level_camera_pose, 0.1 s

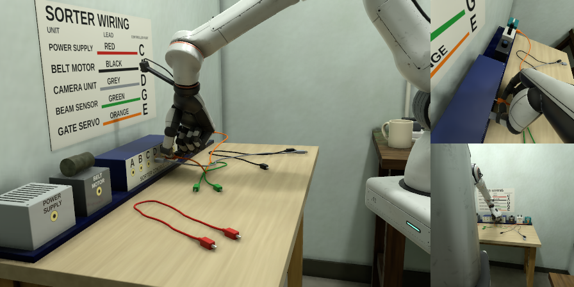R -125 261 1053, -36 91 -21, 39 34 86, 0, tips 23 55 154, 26 84 156, 9 65 88, -15 62 79, -32 60 72. Base. Camera 303, -1 20 98, 100 3 0
R469565513464591479539534586000t500500500i500500500m500500500r500500500l500500500 B500500500

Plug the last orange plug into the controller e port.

R468565513465591479539534585000t502507497i501491496m500499500l501500500
